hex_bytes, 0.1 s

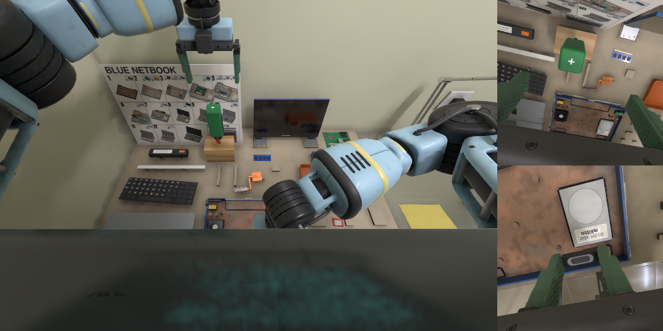R 67 522 138, 0 100 0, 100 0 0, 39. L -90 273 472, 0 100 0, 100 0 0, 110. Base. Head 0 54. Camera 1417, 0 81 58, 100 0 0

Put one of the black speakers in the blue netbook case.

7CC6DA7FD800800800BC5800800800800800800000800800800800800
